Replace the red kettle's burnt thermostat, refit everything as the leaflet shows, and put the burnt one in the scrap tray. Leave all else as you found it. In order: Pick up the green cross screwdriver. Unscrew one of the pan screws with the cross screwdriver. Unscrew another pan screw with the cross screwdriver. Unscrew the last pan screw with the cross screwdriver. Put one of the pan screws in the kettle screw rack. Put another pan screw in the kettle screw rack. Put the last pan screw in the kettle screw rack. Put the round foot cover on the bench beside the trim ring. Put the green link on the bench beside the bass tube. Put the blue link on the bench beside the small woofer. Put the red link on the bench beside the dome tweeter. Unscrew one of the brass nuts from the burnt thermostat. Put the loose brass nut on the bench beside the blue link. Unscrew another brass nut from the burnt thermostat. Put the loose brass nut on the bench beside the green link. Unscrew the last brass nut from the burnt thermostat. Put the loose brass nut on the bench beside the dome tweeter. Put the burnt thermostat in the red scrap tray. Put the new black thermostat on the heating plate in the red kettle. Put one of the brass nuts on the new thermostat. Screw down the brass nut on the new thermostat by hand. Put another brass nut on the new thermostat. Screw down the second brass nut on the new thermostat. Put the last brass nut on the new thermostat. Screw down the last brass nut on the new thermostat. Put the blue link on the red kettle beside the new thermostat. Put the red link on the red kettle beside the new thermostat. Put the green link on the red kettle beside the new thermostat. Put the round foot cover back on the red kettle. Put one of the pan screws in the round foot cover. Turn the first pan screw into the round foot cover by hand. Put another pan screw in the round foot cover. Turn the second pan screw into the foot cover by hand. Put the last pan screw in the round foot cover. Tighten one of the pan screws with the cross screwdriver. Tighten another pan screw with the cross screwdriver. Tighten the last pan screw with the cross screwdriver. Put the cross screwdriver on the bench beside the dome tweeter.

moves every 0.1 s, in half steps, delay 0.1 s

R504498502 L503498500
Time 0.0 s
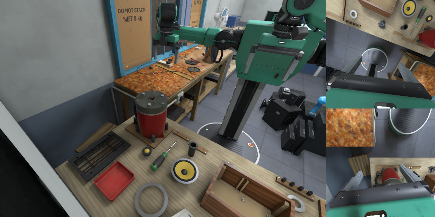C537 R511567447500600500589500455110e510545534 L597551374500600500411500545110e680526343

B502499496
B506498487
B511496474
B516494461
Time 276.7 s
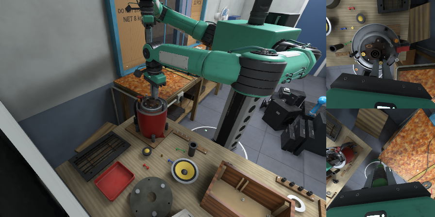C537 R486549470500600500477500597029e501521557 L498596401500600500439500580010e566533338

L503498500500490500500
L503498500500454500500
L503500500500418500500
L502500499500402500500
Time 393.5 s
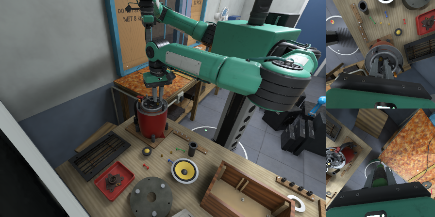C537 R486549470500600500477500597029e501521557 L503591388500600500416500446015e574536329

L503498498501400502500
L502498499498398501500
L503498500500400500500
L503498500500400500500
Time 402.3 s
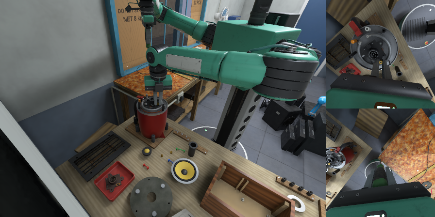C537 R486549470500600500477500597029e501521557 L503595388500600500600500495009e575530329

L503500500500602500500
L503498500500600500500
L503498500500602500500e497504502
L503498500500600500500
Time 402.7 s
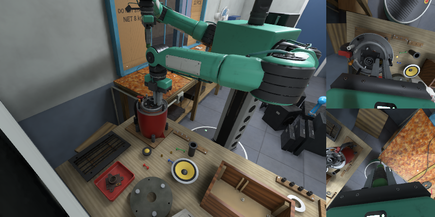C537 R486550470500600500477500597029e501521557 L503595388500600500568500427009e574532329

L503498500500600500500
L504500499500600500500
L504500499501600502500
L504500499500600500500
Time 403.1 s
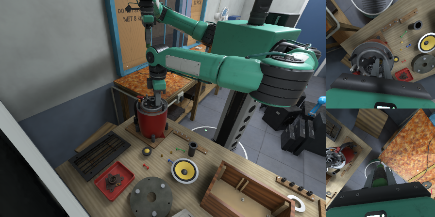C537 R486549470500600500477500597029e501521557 L502595388500600500499500400009e575534329

L503500498500600500500
L503500498500600500500
L503500498500600500500
L503500498500598500500
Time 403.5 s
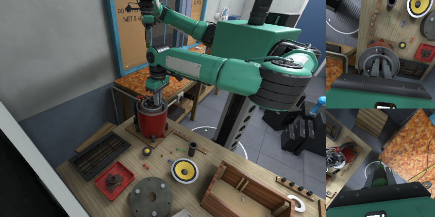C537 R486549470500600500477500597029e501521557 L503595388500600500430500428009e574536328

L503498498500600500500e497502502
L502498499500600500500
L502498499500600500500
L502498499498600501500
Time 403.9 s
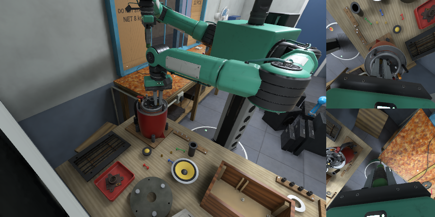C537 R486549470500600500477500597029e501521557 L503595388500600500400500496009e574537328

L502498499498600501500
L502498499500578500500
L502498499500538500500
hold
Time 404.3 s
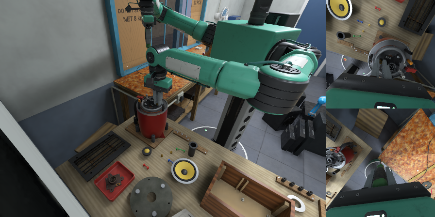C537 R486549470500600500477500597029e501521557 L503595388500600500413500549009e574538328

hold
L502498499500500500515
L502498499500500500503
L503498500
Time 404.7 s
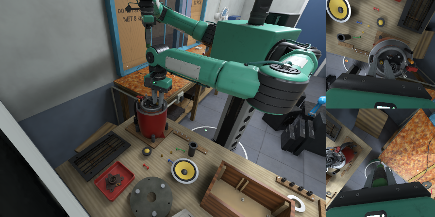C537 R486549470500600500477500597029e501521557 L503595388500600500413500549024e574538328

L504488502
L504478502501492502500
L504478502500456503500
L504484499500420500503
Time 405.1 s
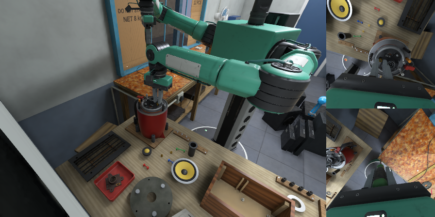C537 R486549470500600500477500597029e501521557 L503592389500600500407500536012e574537328

L503490498500404500500e498486504
L502496499500400500500e498486504
L503498500500400500500
L503498500500400500500
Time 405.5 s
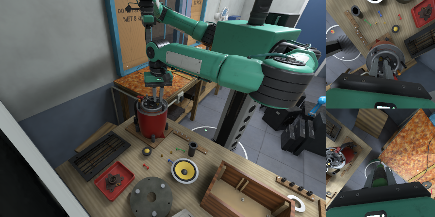C537 R486549470500600500477500597029e501521557 L503591388500600500407500463015e574534329

L503498500500400500500
L503498500500400500500
L504498499501400502500
L503498498501400502500
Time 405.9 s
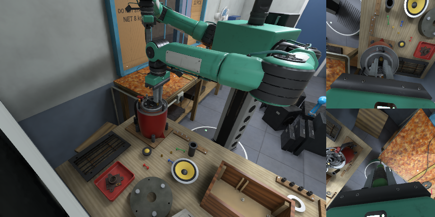C537 R486549470500600500477500597029e501521557 L503591389500600500458500409015e575533329

L503498498500400500500e498488504
L503498500500400500500
L503498500500400500500
L502500499500400500500
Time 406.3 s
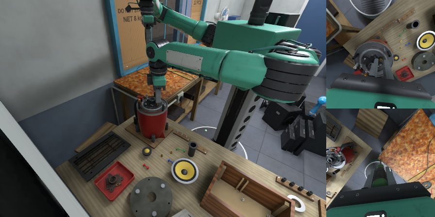C537 R486549470500600500477500597029e501521557 L503591388500600500532500405015e575530329

L502498499500400500500
L503498500500400500500
L503498500500400500500e498488504
L503498500500402500500
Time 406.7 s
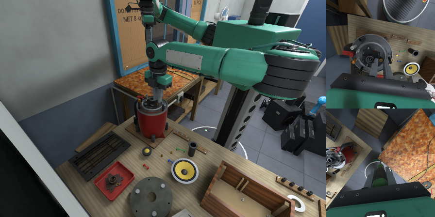C537 R486549470500600500477500597029e501521557 L503591388500600500589500454015e575528330

L504500499500400500500
L503504498500400500500
L502508496500402500500
L500512497500408500500e498494504
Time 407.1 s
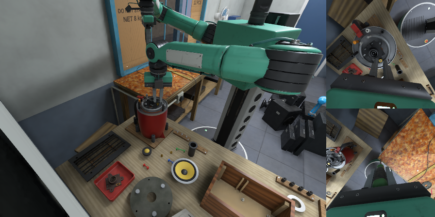C537 R486549470500600500477500597029e501521557 L503592388500600500596500528015e575526330

L502514499500442500500e497496505
L503512500
hold
L504500499500500500485
